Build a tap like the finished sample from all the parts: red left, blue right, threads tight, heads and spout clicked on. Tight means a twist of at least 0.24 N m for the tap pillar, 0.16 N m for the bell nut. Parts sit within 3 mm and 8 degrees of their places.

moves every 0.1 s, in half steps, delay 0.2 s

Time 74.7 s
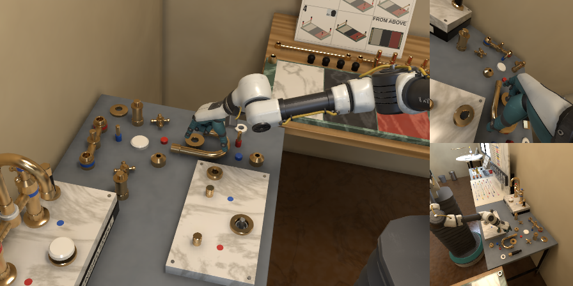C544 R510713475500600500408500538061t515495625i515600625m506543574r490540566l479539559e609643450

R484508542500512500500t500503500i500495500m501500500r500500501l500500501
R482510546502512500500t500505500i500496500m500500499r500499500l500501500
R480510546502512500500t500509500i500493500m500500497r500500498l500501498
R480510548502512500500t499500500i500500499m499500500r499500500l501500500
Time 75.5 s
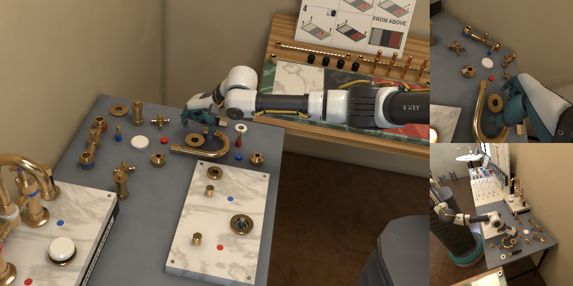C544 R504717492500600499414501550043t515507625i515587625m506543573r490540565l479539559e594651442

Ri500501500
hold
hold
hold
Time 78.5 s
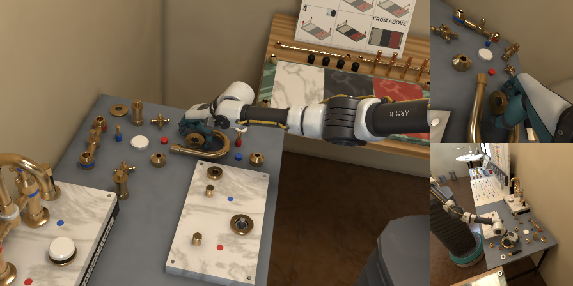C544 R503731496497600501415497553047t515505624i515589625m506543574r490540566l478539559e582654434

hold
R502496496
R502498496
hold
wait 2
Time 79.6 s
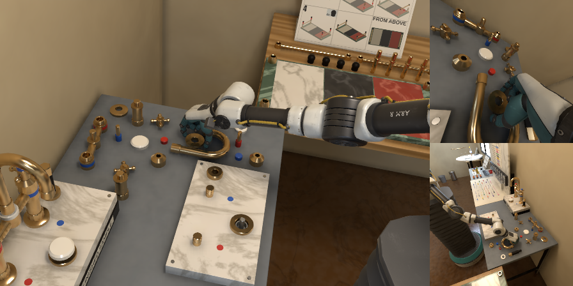C544 R503731496497600501415497553040t515509624i515583625m506543574r490540566l478539559e582654434

Rt500506499i501492499m500500498r500500497l501500498
Rt501508499i502486498m500500497
Rt500509499m500500497r500500497l501500497
Rt500512499i501487499m500500497r500500497
Rm500500497r500500497l500500498
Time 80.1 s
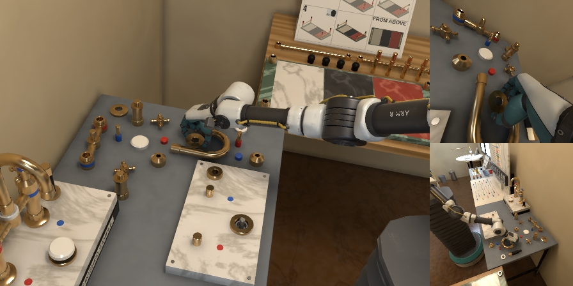C544 R503731496497600501415497553032t515513624i515578625m506544572r490540564l479540557e582654434

Rm500500497r500500497l500500498
Rm500500497r500500497l500501498
hold
Ri501488498m500500497r500501497l500501498
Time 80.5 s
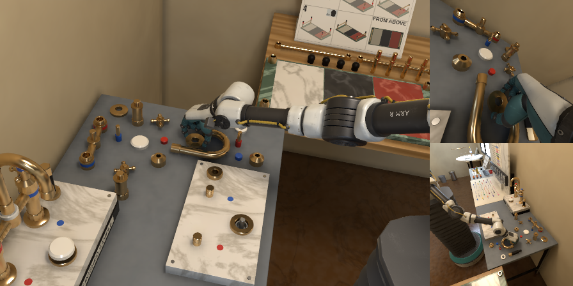C544 R503731496497600501415497553032t515514624i515577626m506544568r490540560l479540554e582654434

hold
Rm500500497l500501498
hold
R502492496m500501498r499501499
R504488496
R504484496
R502480496r500502499l500500499
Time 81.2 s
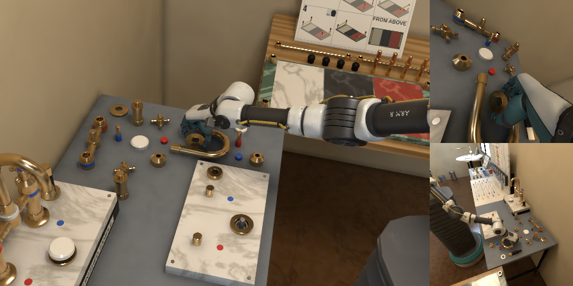C544 R503731496498600501415498553032t515513624i515577625m506544563r490541557l478542552e582654434

R502478494
R502478496
R502478496
R502482496
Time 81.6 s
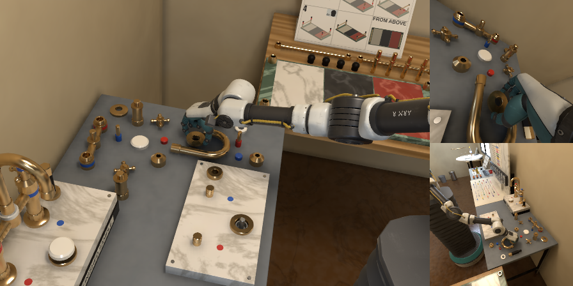C544 R503728496497600501415497553033t515513624i515577625m506545563r490543556l478542551e585654436

R500484496
hold
hold
hold
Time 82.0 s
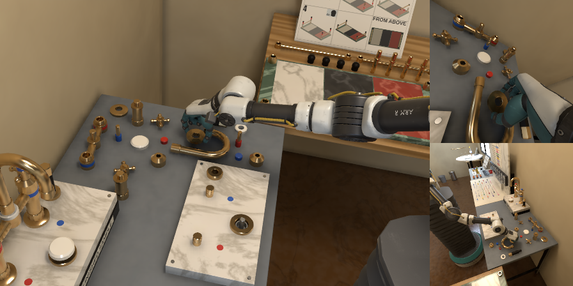C544 R503726496497600501415497553033t515513624i515577625m506545563r490543556l478542551e588654437

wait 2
R504488498
R504482498
R504468498502500500500
R504460494
R514460482508494496500
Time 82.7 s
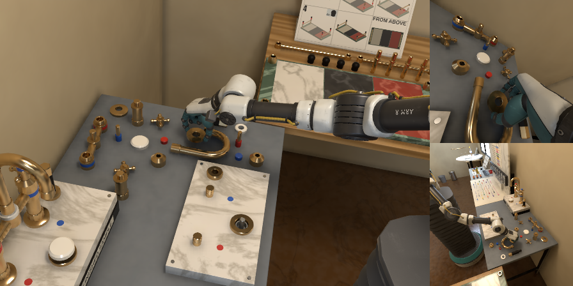C544 R504725496497600501415497553033t515513624i515577625m506545563r490543556l478542551e589653438

R526468468512490492500
R536480460516486488500
R540486458516484488500
R540490456518482488500
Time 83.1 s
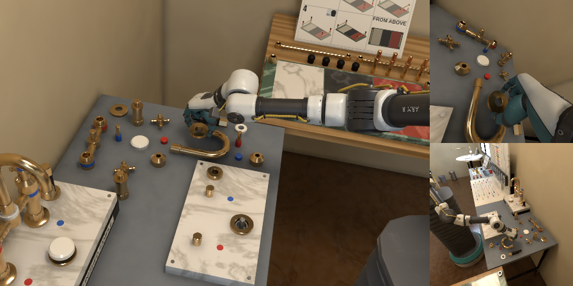C544 R505719494499600505414497551033t515513624i515577625m506545563r490543556l478542551e597651442

R540490456518482488500
R538492460520484488500
R536494464522486488500
R534498470524490490500
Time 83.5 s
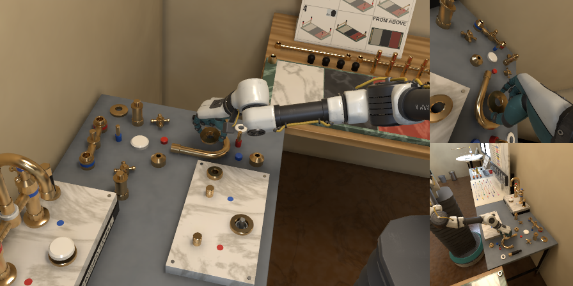C544 R513717487506598517409498541033t515513624i515577625m506545563r490543556l478542551e609648446

R532502476524492490500
R530506478524492492500
R530506478526492492500
R532506480526492492500
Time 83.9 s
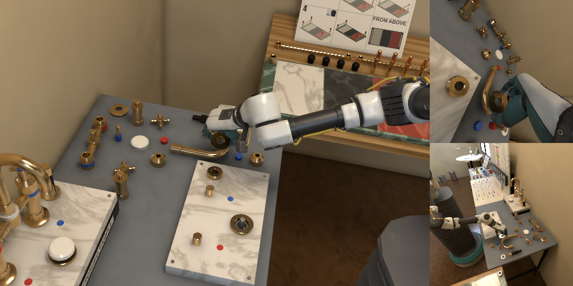C544 R521717481511593535405499532033t515513624i515577625m506545563r490543556l478542551e616648446

R532504480526492492500
R534504480526492492500
R532504478526492494500
R532504480526492492500
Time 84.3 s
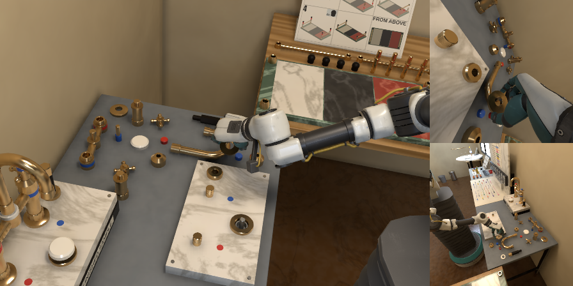C544 R528718478514585551404499527033t515513624i515577625m506545563r490543556l478542551e621652443

R532506480526494492500
R530504482524494492500t502513499
R526504486522494494500
R516502490516496496500
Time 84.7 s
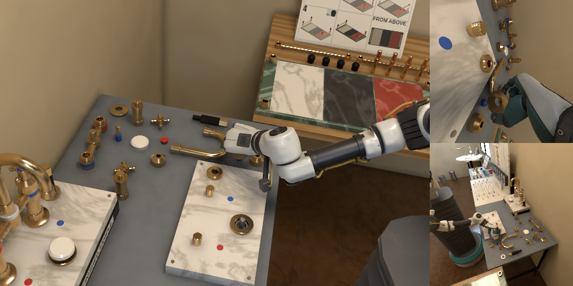C544 R534719475515573566402500522033t515513624i515577625m506545563r490543556l478542551e627657437

R508502494510498498500
R502498496
hold
Rt500512498
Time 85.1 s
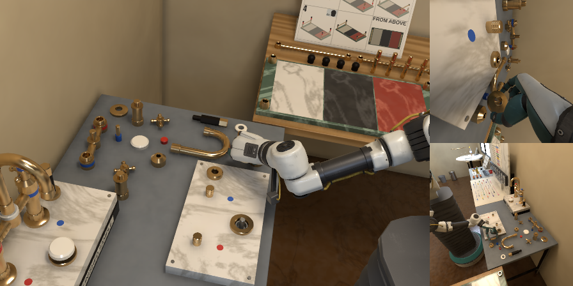C544 R538720473514565574402500519032t516514625i515577625m506545563r490543556l478542551e630660433

hold
hold
hold
hold
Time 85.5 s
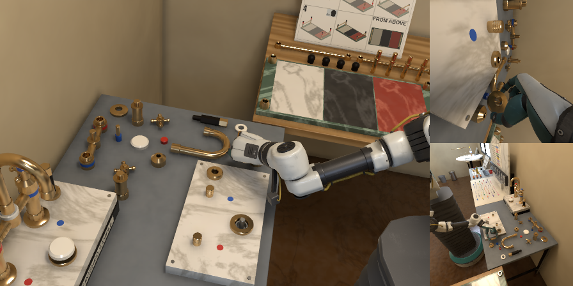C544 R538720473514565575402500519033t516513624i515577625m506545563r490543556l478542551e630660433

R496498500
hold
R496498498
R498498498
hold
Rt499512499
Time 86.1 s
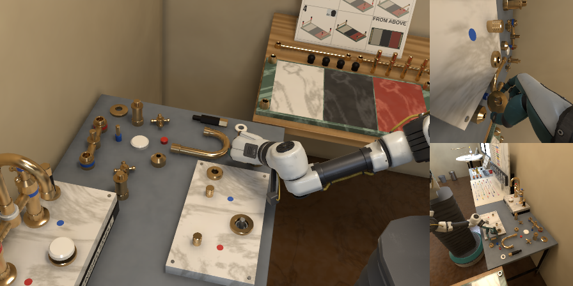C544 R538720474514565575402500519033t516513624i515577625m506545563r490543556l478542551e630660433

hold
R498498496
R498500492
R496504490
R496506488
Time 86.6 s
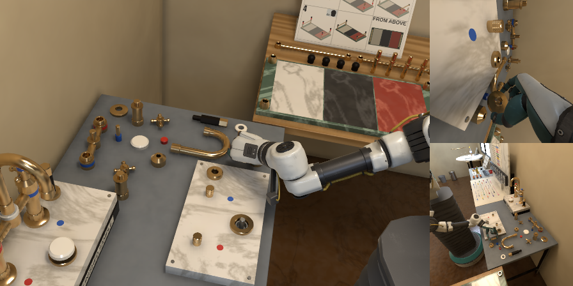C544 R538720474514565575402500519033t515513624i515577625m506545563r490543556l478542551e630660432

R496508484
R496508484
R496506484
R496502488
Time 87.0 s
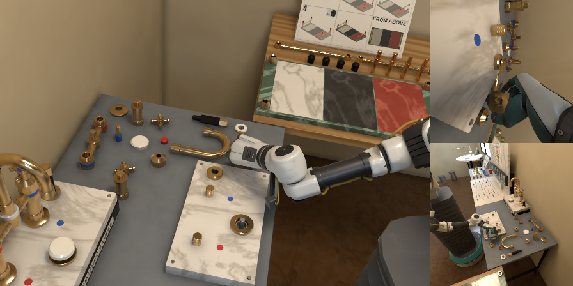C544 R537722472514565575402500519033t515513624i515577625m506545563r490543556l478542551e629662430

R496500490
R498496492
R498494494498498500500
R498492494496498500500
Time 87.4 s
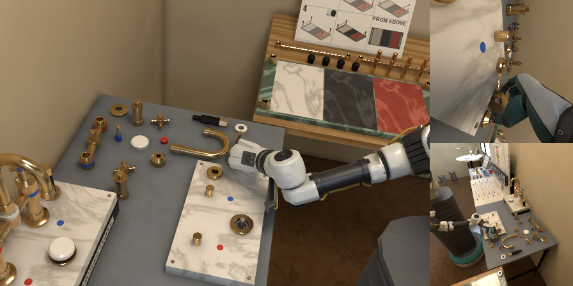C544 R537723469514565575402500519033t515513624i515577625m506545563r490543556l478542551e629664427

R498492494492500500500
R498490494490500502500
R498490492490500502500
R498490492490500502500
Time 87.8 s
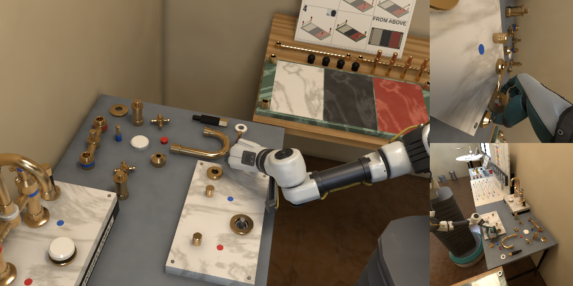C544 R537722469514567573402500518033t515513624i515577625m506545563r490543556l478542551e629664428

R498490492490500502500
R500492492490500502500
R498492494490500502500
R498494494490500502500
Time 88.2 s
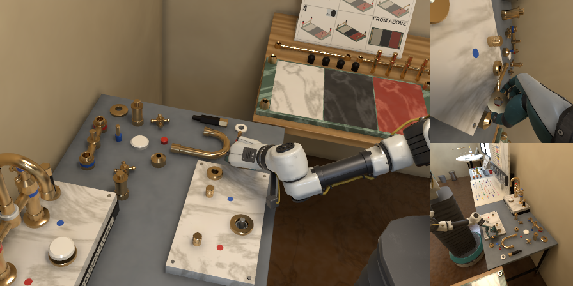C544 R536721468513571569402500518032t515513624i515577625m506545563r490543556l478542551e630661431

R498494492490500500500
R498494492490500500500
R500494492490500502500
R500494494492500502500
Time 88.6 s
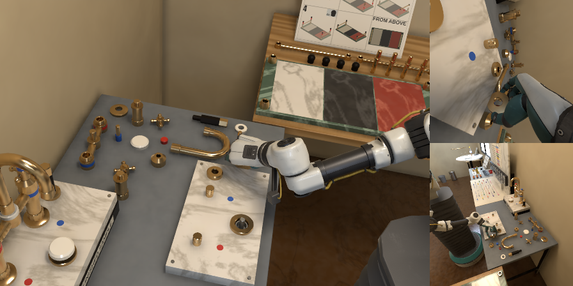C544 R536721467512576564402500518032t514514624i515577625m506545563r490543556l478542551e630658434

R498494494
R498496496
Rt502512499
hold
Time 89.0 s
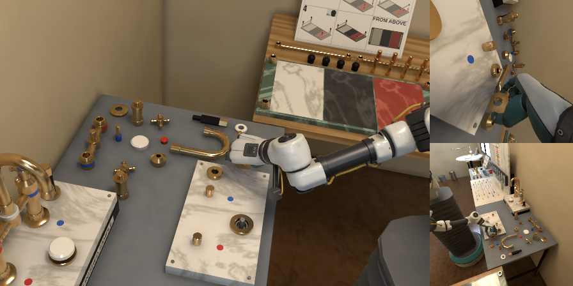C544 R536720465511580559402500518032t514514624i515577625m506545563r490543556l478542551e631656437

hold
R498494496496500500500
R498494496492500502500
R498494494490500502500
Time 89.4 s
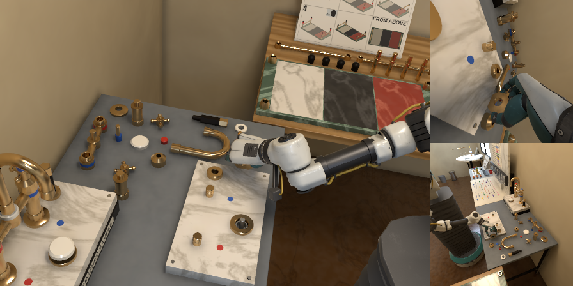C544 R536720465511580559402500518032t515514624i515577625m506545563r490543556l478542551e631656437

R498496494490500502500
R498494494488500502500
R498494494486500502500
R498496492486500502500
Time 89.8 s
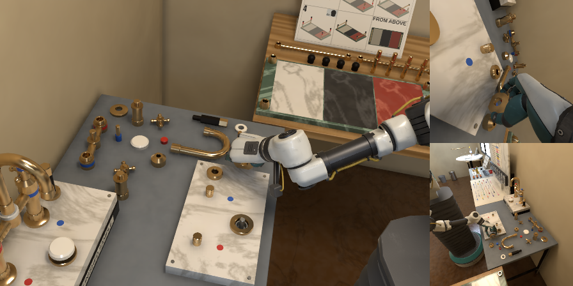C544 R536720465510584554402500518032t515514624i515577625m506545563r490543556l478542551e631653440

R498496492486502502500
R498498492484500502500
R498498494484500502500
R498498494484500502500
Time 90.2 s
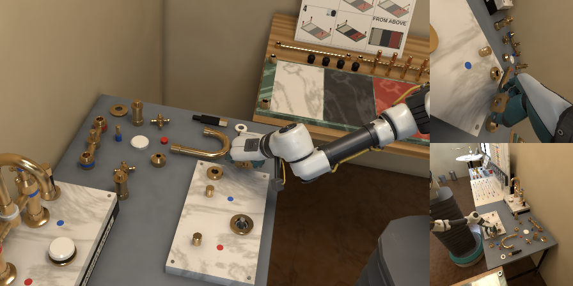C544 R536720464509588547402500518032t515514624i515577625m506545563r490543556l478542551e630647444

R496498494486500502500
R496498496492500502500
hold
hold
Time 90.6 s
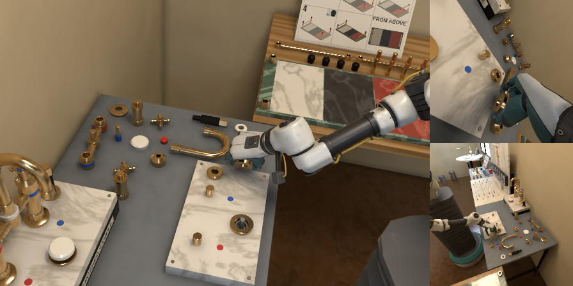C544 R536720462507593536402501518032t515514624i515577625m506545563r490543556l478542551e629641449

hold
hold
R498494496
R498492494
R498488494
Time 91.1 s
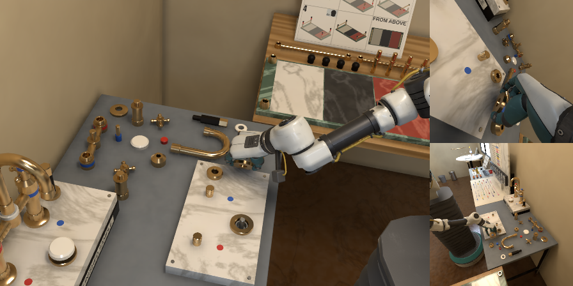C544 R535720462507593535402501518031t515514624i515577625m506545563r490543556l478542551e629641449

R498484492502500500500
R498488490510500498500
R500494486516500498500
R500498484518500496500
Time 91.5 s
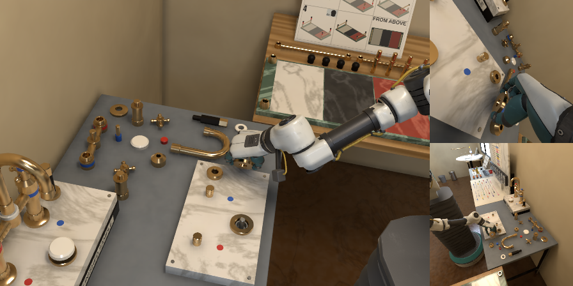C544 R535719461507593535402500518032t516514624i515577625m506545563r490543556l478542551e628639450

R498498484520500496500t499512499
R496498486520500496500
R498500486520500496500
R500502484520500496500
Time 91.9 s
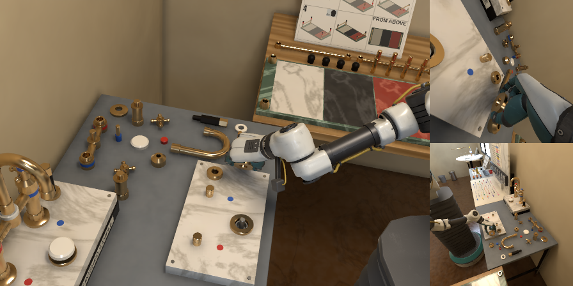C544 R535718459509588546402500518031t516514624i515577625m506545563r490543556l478542551e631649443

R500506482520500496500
R500508482520500496500
R498510482520500496500
R498512484520500496500
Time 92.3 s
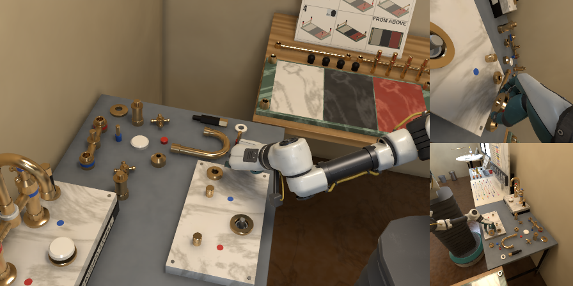C544 R536719458511582556402501518031t515514625i515577625m506545563r490543556l478542551e631660432

R498510484520500498500
R498508484518500498500
R498506484516500498500
R498504488512500498500
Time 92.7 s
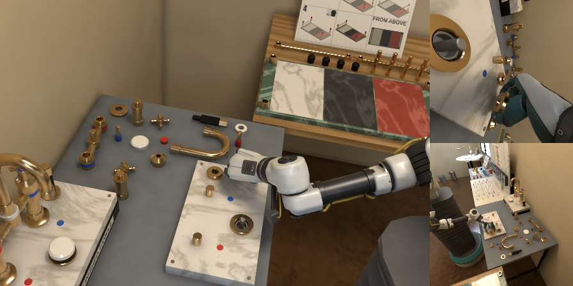C544 R535721455513572568402500518031t515514625i515577625m506545563r490543556l478542551e631668421

R498502492508500498500
R498500496
hold
hold
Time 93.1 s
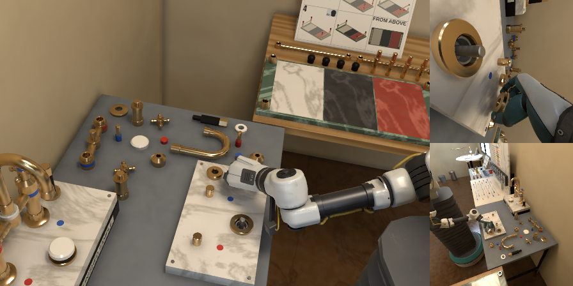C544 R535722453514566574402500519031t514514625i515577625m506545563r490543556l478542551e630672414

hold
hold
Rt501506499i501494499
Rt501500500i500499500
Rt500498500i500502500
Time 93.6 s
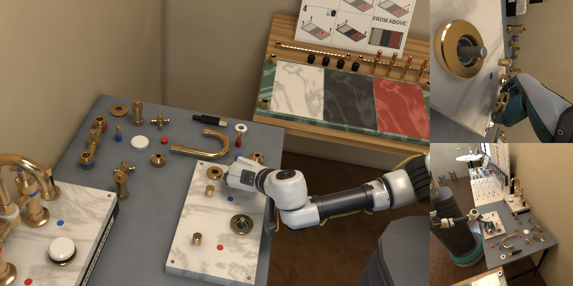C544 R535723453514566574402500519031t514514625i515577625m506545563r490543556l478542551e630672414

Rt500496500i500504500
Rt499490500i500511500m500499503r500499502l500499501
Rt500490500i500512500m500500506r500497504l501498505
Rt500494500i500508500m500500506r500499505l500499504
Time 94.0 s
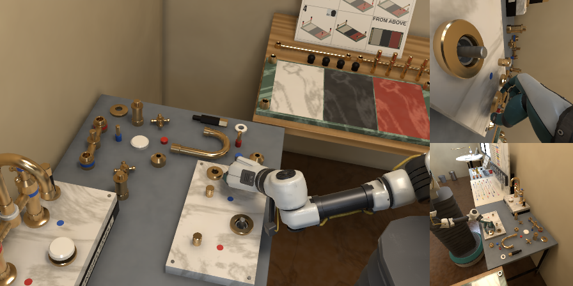C544 R535723453514566574402500519036t515511625i515580625m506545563r490543556l478542551e630672414

Ri500502500m500500506r500499503l501498504
Rt500501500m500500505r500501504l501499504
Rm500499505l501499504
Rr500501503l500501503
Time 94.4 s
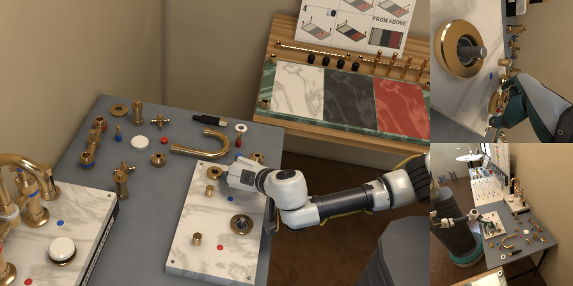C544 R535722453514566574402500519049t515503625i515590625m506544569r490541560l478540555e630672414

Rr500500502l500500502
R500494498498500500500l500500501
R500488498494500500500r500499501
R500480498488500502500r500499501
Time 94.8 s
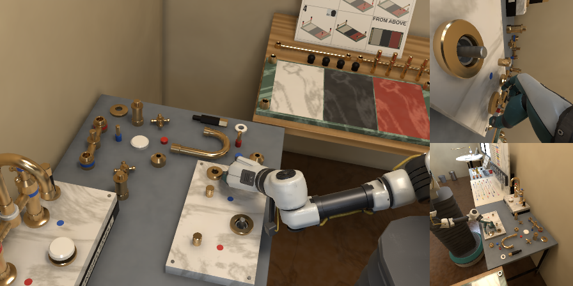C544 R535722453514566574402500519047t515504625i515589625m506543574r490542564l479539559e630672414

R498470498482500504500
R496466498474504506500r500499501
R496472500470508508500
R496480502468510510500
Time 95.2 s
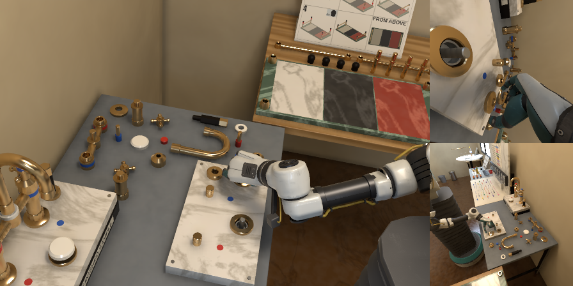C544 R535719453513573567402500519047t515504625i515589625m506543574r490541565l479539559e631669419

R496488504466510510500
R496490504466512510500
R496490504466512510500
R498492504468512510500
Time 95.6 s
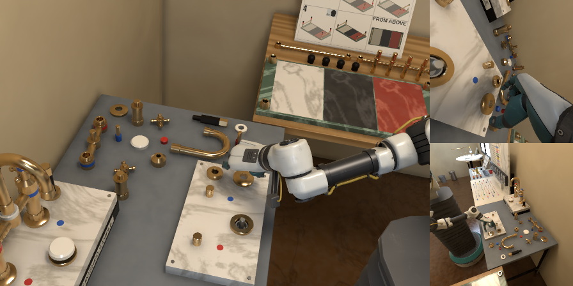C544 R535716453511587548403498525047t515504625i515589625m506543574r490540566l479539559e631660431

R498492504468512510500
R498492504466512512500
R498492504466512512500
R498492504468512510500
